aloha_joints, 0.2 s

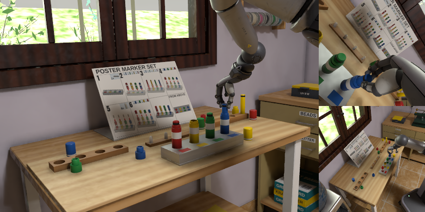R joints 123 11 -65 135 136 -52 -118, 238 -482 144, 0 -3 -100, 59 -80 3, 12, tips 13 26 104, 20 51 105, 4 49 105, -8 36 47. Torso joints 831. Base. Camera 443 533 365, 2 -98 -21, -100 -1 -4
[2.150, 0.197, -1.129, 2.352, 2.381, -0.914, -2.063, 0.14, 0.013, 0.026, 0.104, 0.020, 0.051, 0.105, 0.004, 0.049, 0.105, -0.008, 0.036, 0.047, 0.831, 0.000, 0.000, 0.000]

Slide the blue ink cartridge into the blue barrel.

[2.129, 0.208, -1.111, 2.349, 2.410, -0.924, -2.079, 0.00, 0.014, 0.040, 0.100, 0.019, 0.045, 0.103, 0.005, 0.042, 0.102, -0.008, 0.036, 0.047, 0.831, 0.000, 0.000, 0.000]
